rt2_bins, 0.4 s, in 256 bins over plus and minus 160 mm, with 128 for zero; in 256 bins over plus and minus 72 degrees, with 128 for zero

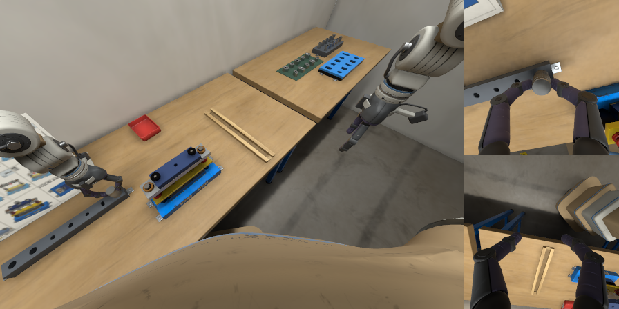R 330 -399 235, 0 0 -100, -71 71 0, 68, tips 0 -43 146, 0 42 147. L 349 387 63, 0 0 -100, 35 -94 0, 26, tips 0 22 145, 0 -21 146. Base. Head -9 56. Camera 89 -11 597, 55 -8 -83, -15 -99 0

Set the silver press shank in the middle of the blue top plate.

0 128 128 128 128 128 128 119 128 128 128 128 128 128 128 128 131 128 128 128 234 128 123 126 128 135 125 128 128 128 128 128
